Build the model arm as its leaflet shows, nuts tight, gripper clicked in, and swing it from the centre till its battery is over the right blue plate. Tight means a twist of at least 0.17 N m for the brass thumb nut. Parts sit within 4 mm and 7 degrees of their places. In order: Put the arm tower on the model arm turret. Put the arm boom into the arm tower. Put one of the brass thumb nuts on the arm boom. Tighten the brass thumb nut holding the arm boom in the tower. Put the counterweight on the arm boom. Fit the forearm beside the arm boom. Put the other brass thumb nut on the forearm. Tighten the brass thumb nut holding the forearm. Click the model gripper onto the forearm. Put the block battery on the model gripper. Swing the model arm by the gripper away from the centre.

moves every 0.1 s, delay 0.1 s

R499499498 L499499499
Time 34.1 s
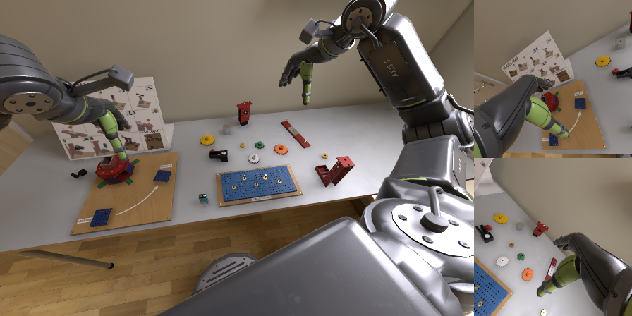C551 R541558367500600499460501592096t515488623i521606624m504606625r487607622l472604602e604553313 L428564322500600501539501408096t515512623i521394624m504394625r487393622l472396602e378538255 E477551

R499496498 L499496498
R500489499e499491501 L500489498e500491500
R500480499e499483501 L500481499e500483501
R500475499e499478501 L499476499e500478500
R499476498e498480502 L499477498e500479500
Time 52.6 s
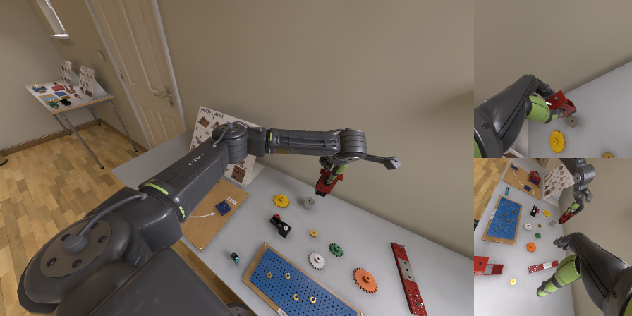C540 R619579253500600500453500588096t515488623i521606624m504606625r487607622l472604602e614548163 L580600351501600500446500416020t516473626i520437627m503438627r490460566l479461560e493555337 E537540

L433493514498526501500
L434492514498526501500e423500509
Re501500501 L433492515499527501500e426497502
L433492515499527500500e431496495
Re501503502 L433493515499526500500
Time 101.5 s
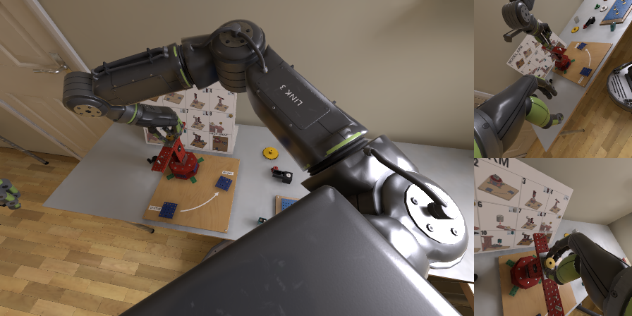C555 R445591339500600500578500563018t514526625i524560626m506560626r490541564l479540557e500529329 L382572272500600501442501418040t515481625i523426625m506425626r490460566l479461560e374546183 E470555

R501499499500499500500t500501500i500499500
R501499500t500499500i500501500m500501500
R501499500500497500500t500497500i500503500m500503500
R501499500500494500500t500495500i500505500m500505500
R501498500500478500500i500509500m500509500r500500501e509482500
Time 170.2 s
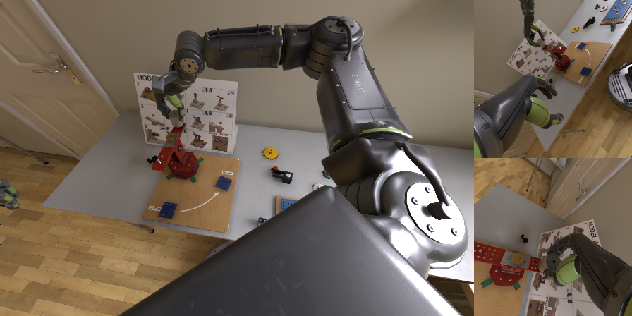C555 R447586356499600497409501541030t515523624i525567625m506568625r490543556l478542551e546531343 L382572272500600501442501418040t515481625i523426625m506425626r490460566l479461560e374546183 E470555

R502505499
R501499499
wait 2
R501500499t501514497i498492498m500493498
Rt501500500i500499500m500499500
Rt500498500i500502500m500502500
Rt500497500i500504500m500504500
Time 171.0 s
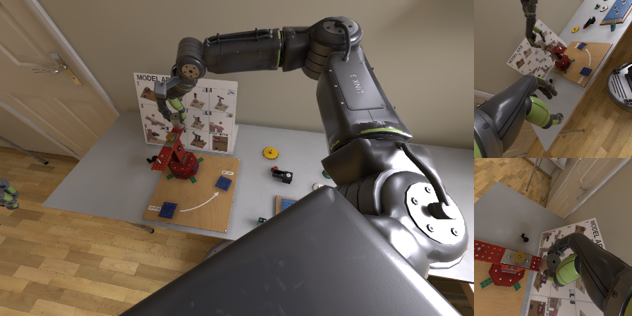C555 R447588356499600497409501542031t515522624i524568626m506568625r490543556l478542551e546531343 L382572272500600501442501418040t515481625i523426625m506425626r490460566l479461560e374545183 E470555

Rt500492500i500512500m500511500r500499502l500499501
R502499500t500490500i500513500m500514500r501496504l501498505
Rt500493500i499509500m501509500r500499505l500499504
Rt500498500m501502500r500499503l501498504
Rr500501504l500499504
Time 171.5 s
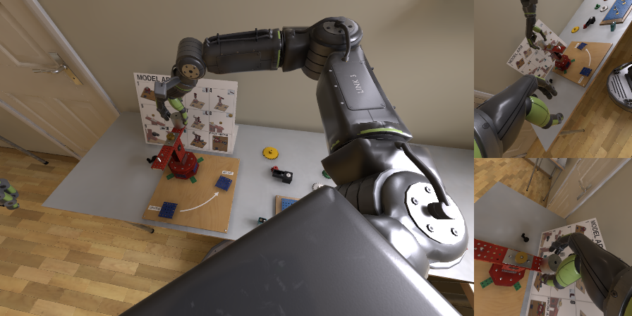C555 R447588356500600497409501541055t515512625i524581626m506583625r490540559l478540554e546531343 L382572272500600501442501418040t515481625i523426625m506425626r490460566l479461560e374546183 E470555

Rl501499504
Rr500501503l500501503
Rr500500502l500500502
Rl500500501
Rr500499501
Rr500499501
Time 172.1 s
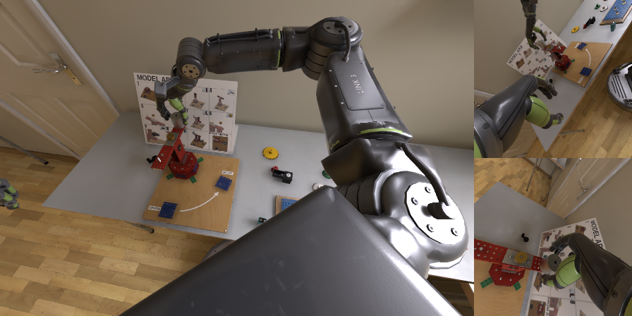C555 R447588356499600497409501541054t515512625i524582626m507581625r490541565l478539560e546531343 L382572272500600501442501418040t515481625i523426625m506425626r490460566l479461560e374546183 E470555

R502491499 L500499493500499500500
R502478499 L498499483500496500500
R509467499500498500500 L496498471500493500500
R521463499501496500500 L494498462500491500500
R533470499501494500500 L493498458500491500500
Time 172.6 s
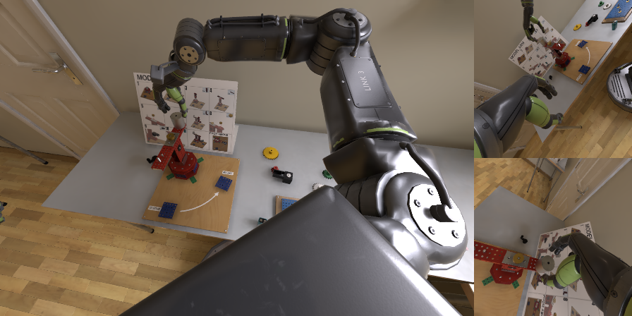C555 R450578355500600497408501540054t515512625i524582626m507581625r490540566l478539560e548528342 L380572263500600501449501414040t515481625i523426625m506425626r490460566l479461560e378545175 E470555

R541485499500493500500e536499495 L493498457500491500500
R544496501500493500500 L493499458500490500500
R543500501500492500500 L492499459500490500500
R542500500500492500500 L491500458499490500500
R542500499500492499500 L491499458499490500500e531502472
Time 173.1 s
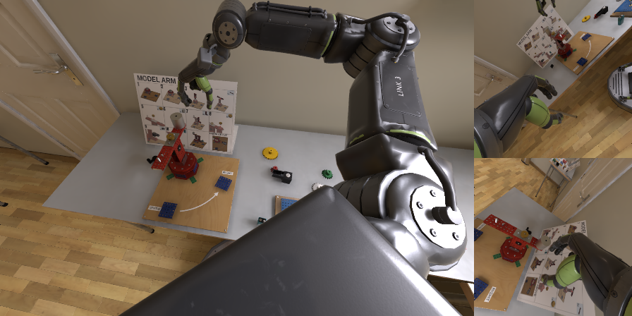C555 R471573356499600498404500527054t515512625i524582626m507581625r490540566l478539560e567530339 L375572240499600501465501406040t515481625i523426625m506425626r490460566l479461560e393542154 E470555

R543499499500492499500 L493499460500491500500
R543499499500493500500 L494499466500493500500
R542500500500493500500 L496499475499494500500
R542500500500492499500 L498498485499496500500
R542500500500492499500 L499499492
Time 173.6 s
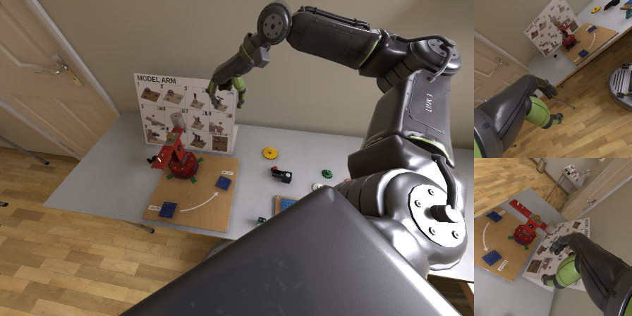C555 R494573356500600499401500513054t515512625i524582626m507581625r490540566l478539560e586536332 L371572223499600501480501402040t515481625i523426625m506425626r490460566l479461560e407542143 E470555

R542500501500492500500 L499499497
R542500501500492500500
R541500500501493500500
R536500500500494499500
R528500500500495499500
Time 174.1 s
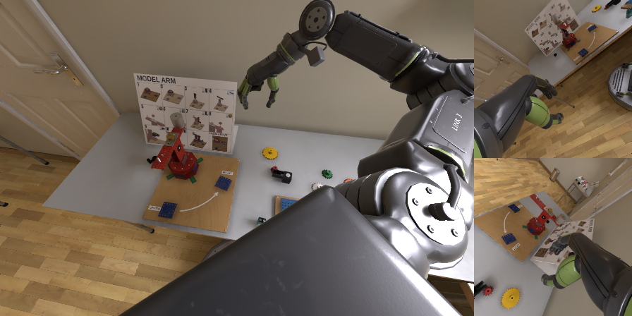C555 R516573355499600500400499498054t515512625i524582626m507581625r490540566l478539560e600541320 L370572221499600501480501402040t515481625i523426625m506425626r490460566l479461560e408542142 E470555

R520500501500496499500
R513500501500497500500
R507499500
hold
hold
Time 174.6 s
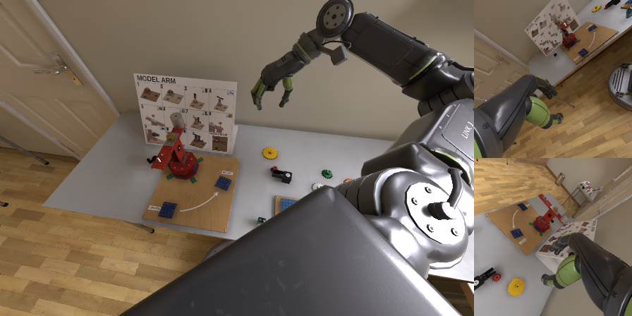C555 R525573355499600500400500493054t515512625i524582626m507581625r490540566l478539560e605543316 L370572221499600501480500402040t515481625i523426625m506425626r490460566l479461560e408542142 E470555

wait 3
R499500501 L499500501
R498500501
R499500501
hold
hold
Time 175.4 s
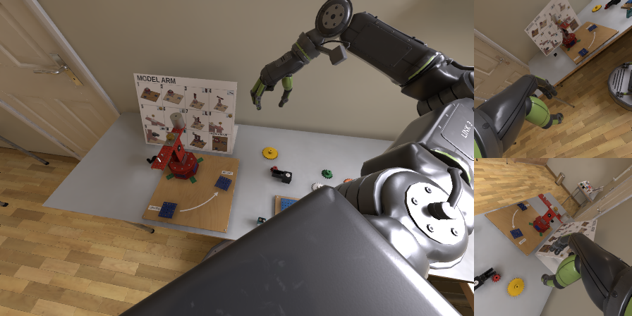C555 R524573356500600500400500493054t515512625i524582626m507581625r490540566l478539560e604543316 L370572221499600501480500402040t515481625i523426625m506425626r490460566l479461560e408542142 E470555

hold
B500502495
B499504486
B498507476
B497510466
R499499499 B496513457
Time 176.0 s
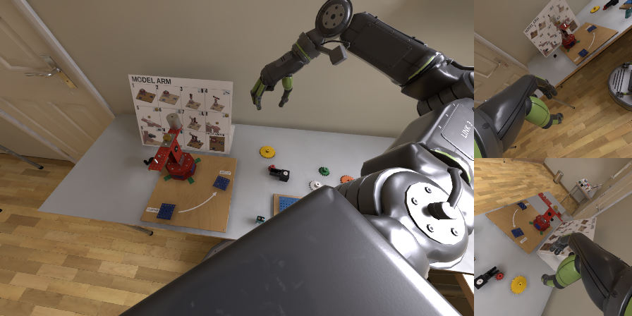C555 R524573356500600500400500493054t515512625i524582626m507581625r490540566l478539560e604543315 L370572221499600500480500402040t515481625i523426625m506425626r490460566l479461560e408542142 E470555

B495516449
B495518442
B495520435
B495521430
B494522426
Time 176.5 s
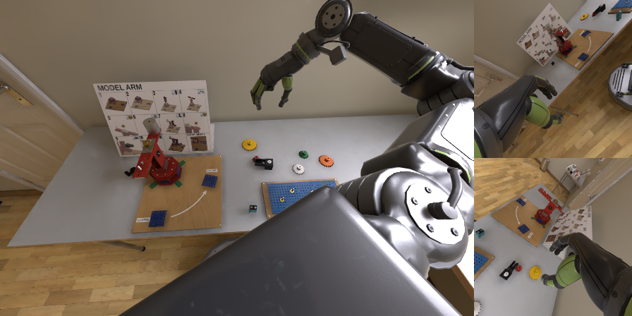C555 R524573356500600500400500493054t515512625i524582626m507581625r490540566l478539560e604543316 L370572221499600501480500402040t515481625i523426625m506425626r490460566l479461560e408542142 E470555

B494524422
B494524420
B494524420
B494524420
B495524423
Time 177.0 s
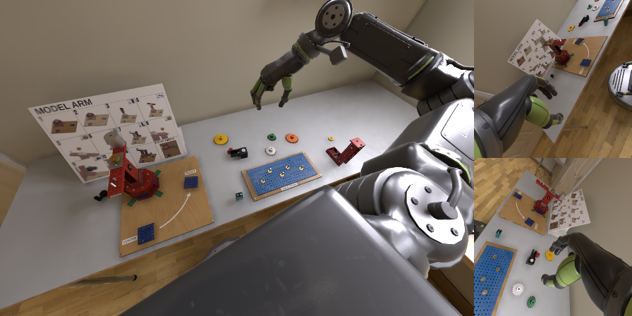C555 R524573356500600500400500493054t515512625i524582626m507581625r490540566l478539560e604543316 L370572221499600501480500402040t515481625i523426625m506425626r490460566l479461560e408542143 E470555

B495523427
B495521431
B495519437
B495517442
B496515450
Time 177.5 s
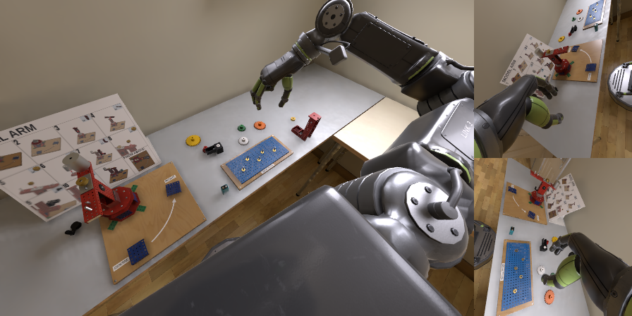C555 R524573356500600500400500493054t515512625i524582626m507581625r490540566l478539560e605543316 L370573221500600501480500402040t515481625i523426625m506425626r490460566l479461560e408542143 E470555

B497512460
B497510468
B498506478
B499503488
hold
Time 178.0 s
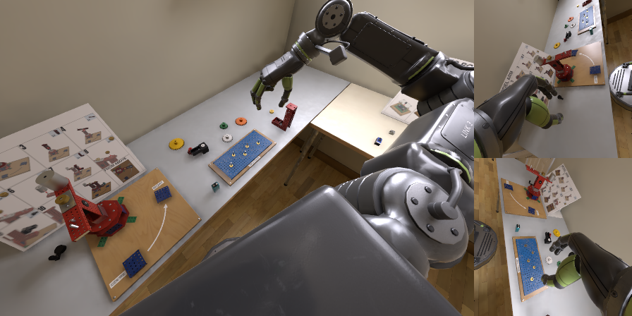C555 R524573356500600500400500493054t515512625i524582626m507581625r490540566l478539560e605543316 L370573221500600501480500402040t515481625i523426625m506425626r490460566l479461560e408542143 E470555

hold
hold
hold
hold
E506499
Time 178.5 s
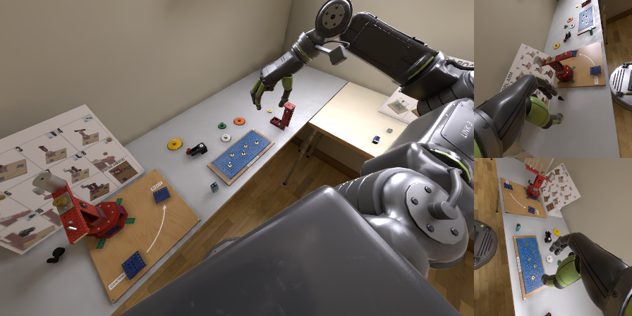C555 R524573356500600500400500493054t515512625i524582626m507581625r490540566l478539560e604543316 L370572221499600500480500402040t515481625i523426625m506425626r490460566l479461560e408542142 E470555

E529496
E562491
E592487
E607485
E602486
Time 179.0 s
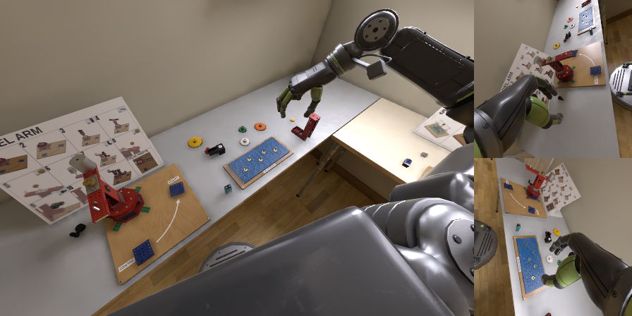C553 R549573347500600500401500514054t515512625i524582626m507581625r490540566l478539560e619543291 L371573248500600501460500408040t515481625i523426625m506425626r490460566l479461560e391543163 E482553

E577490
hold
hold
hold
hold
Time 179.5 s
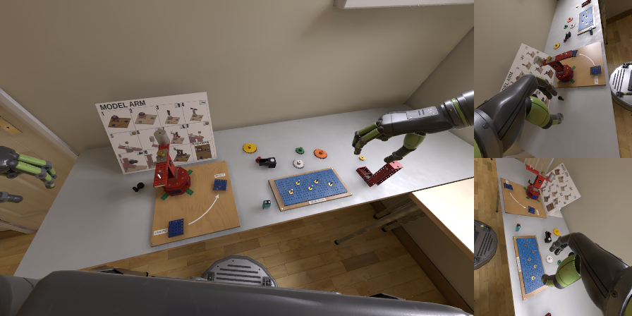C550 R588574319500600500414500550054t515512625i524582626m507581625r490540566l478539560e632544241 L386574294500600501428500430040t515481625i523426625m506425626r490460566l479461560e372543207 E504550

hold
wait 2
R504501501500505500500t500496500i500504500m500504500
R509504503500511500500
R517507506500519500500
R523510508500527500500
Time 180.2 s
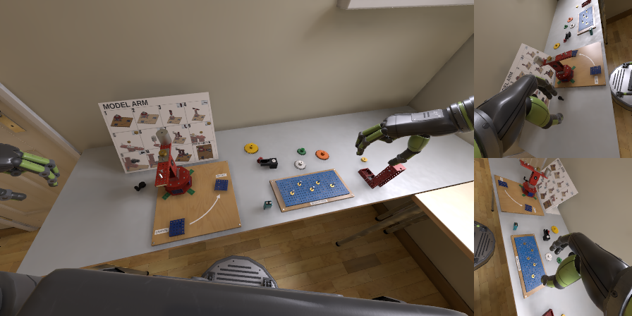C550 R591575318500600500418500558060t515509625i524585626m507584625r490540566l478539560e633545238 L386574295500600501428500431040t515481625i523426625m506425626r490460566l479461560e372543208 E505550

R528513509500534500500
R532514510500538500500
R533514511501540500500
R533515512501541500500
R533515512500540500500
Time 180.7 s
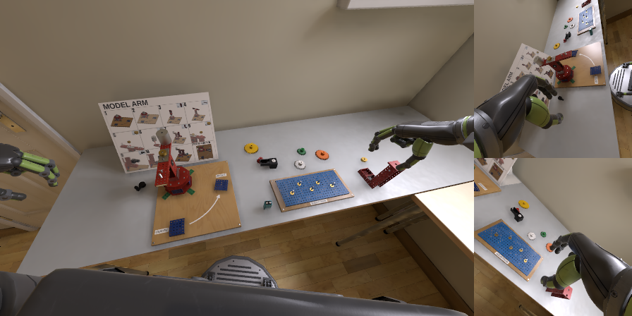C550 R606582324500600500469500595062t515508625i524585626m507585625r490540566l478539560e633547230 L386574295500600501428500431040t515481625i523426625m506425626r490460566l479461560e372543208 E505550

R533515512500540500500
R533515512500540500500
R533515512500540500500
R532515512500540499500
R532516512499540499500
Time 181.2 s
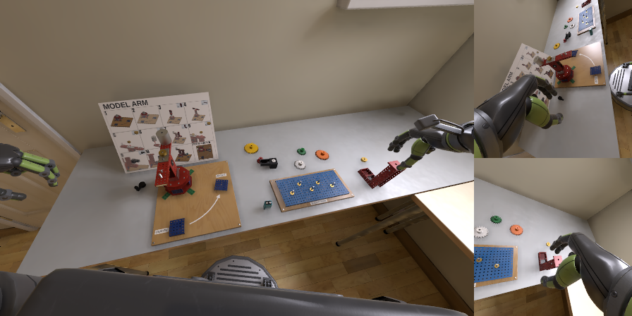C550 R624591330499600500543501590062t515508625i524585626m507585625r490540566l478539560e633547233 L386574295500600501428500431040t515481625i523426625m506425626r490460566l479461560e372543208 E505550

R533515512499540500500e497497531 Le501500500
R532515511500539500500e495496533
R528513510500535499500
R523513508499529499500
R514514505500519500500
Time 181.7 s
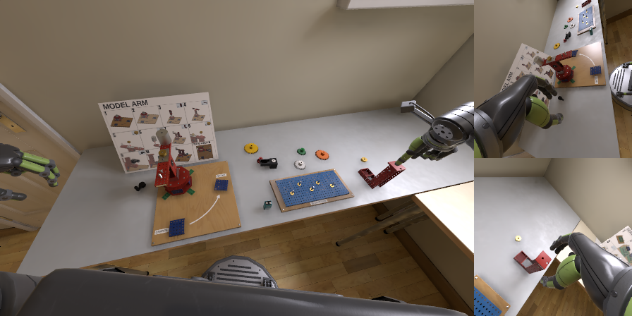C550 R641599335499600500592501539062t515508625i524585626m507585625r490540566l478539560e631546249 L386574295500600501428500431040t515481625i523426625m506425626r490460566l479461560e372544208 E505550

R507515502500509500500
R503509500
hold
hold
hold
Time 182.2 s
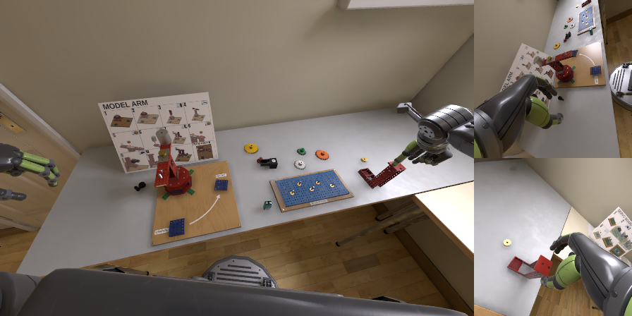C550 R646605337499600500597501522062t515508625i524585626m507585625r490540566l478539560e630548255 L386574295500600501428500431040t515481625i523426625m506425626r490460566l479461560e372544208 E505550

R500499500500501500500
hold
R499506499
R498517498500501500500
R498523497
R500522498
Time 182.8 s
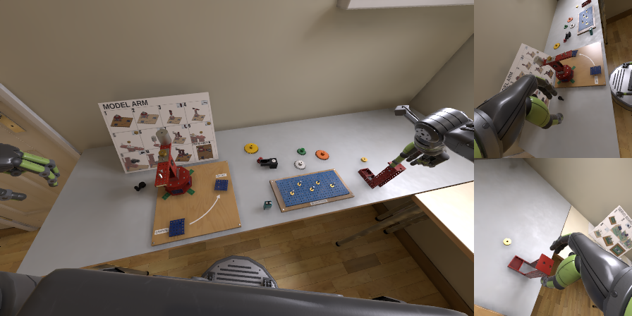C550 R645608336499600500598501521062t515508625i524585626m507585625r490540566l478539560e629549255 L386574295500600501428500431040t515481625i523426625m506425626r490460566l479461560e372544208 E505550

R500516500
hold
hold
hold
R500499499
